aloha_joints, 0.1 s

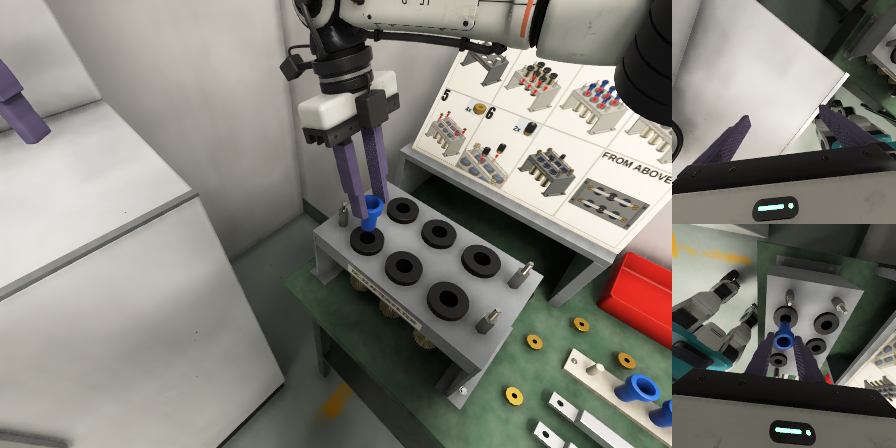R joints 107 -3 -110 57 -62 102 8, 474 -30 267, -22 -24 -95, 74 -67 0, 37. L joints -18 125 35 94 125 -99 23, 399 389 427, 0 0 -100, 0 -100 0, 128. Torso joints 407. Base. Head 3 49. Camera 148 4 593, 65 4 -76, 5 -100 0
[-0.306, 2.182, 0.612, 1.638, 2.175, -1.736, 0.399, 1.00, 1.876, -0.060, -1.912, 0.987, -1.073, 1.783, 0.137, 0.29, 0.407, 0.000, 0.000, 0.000, 0.054, 0.860]

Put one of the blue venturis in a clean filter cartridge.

[-0.307, 2.183, 0.612, 1.637, 2.175, -1.736, 0.399, 1.00, 1.841, -0.053, -1.927, 1.012, -1.094, 1.742, 0.149, 0.00, 0.407, 0.000, 0.000, 0.000, 0.057, 0.861]
